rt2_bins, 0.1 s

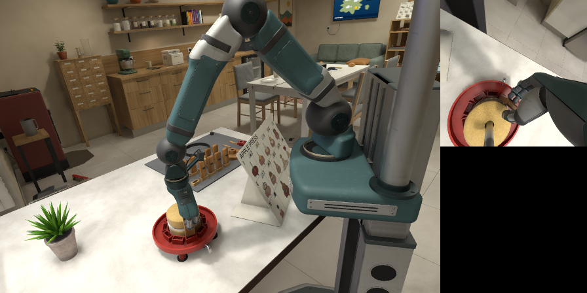R 453 142 149, 37 -47 -80, -50 62 -60, 27, tips 15 27 125, 24 70 125, 6 69 126. Base. Camera 153 719 656, 26 -87 -42, -96 -25 -9

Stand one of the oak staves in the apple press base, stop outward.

0 128 128 128 128 128 128 200 128 129 128 128 128 128 128 126 127 128 128 128
